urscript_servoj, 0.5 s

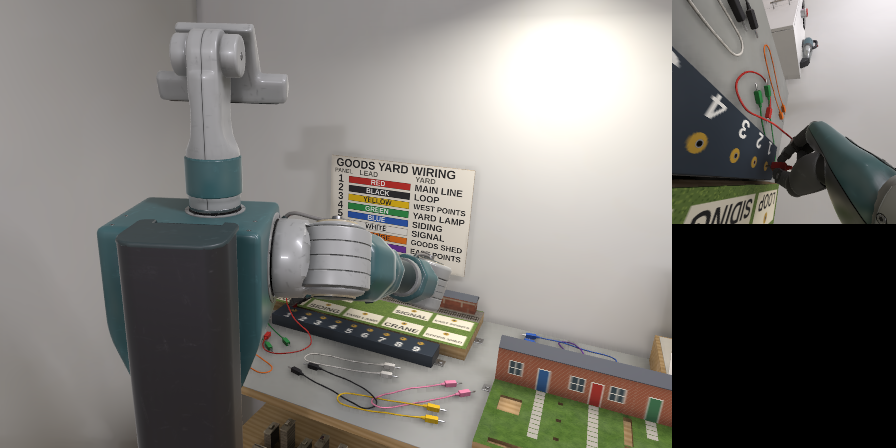R joints 61 31 -70 58 127 -67 -144, 629 -41 62, 46 54 -70, -71 70 8, 1, tips 16 36 124, 17 58 126, 7 45 63, -10 43 56, -22 42 51. Torso joints 728. Camera -616 -199 675, 95 4 -30, 5 -100 2
servoj([1.0577, 0.5435, -1.2220, 1.0130, 2.2212, -1.1724, -2.5050])
rq_move(253)
set_thumb([0.016, 0.036, 0.124])
set_index([0.017, 0.058, 0.126])
set_middle([0.007, 0.045, 0.063])
set_ring([-0.010, 0.043, 0.056])
set_little([-0.022, 0.042, 0.051])
set_torso([0.728])

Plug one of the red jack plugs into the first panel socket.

servoj([1.0484, 0.5229, -1.2164, 0.9656, 2.2204, -1.1854, -2.5356])
rq_move(255)
set_thumb([0.019, 0.049, 0.120])
set_index([0.019, 0.044, 0.121])
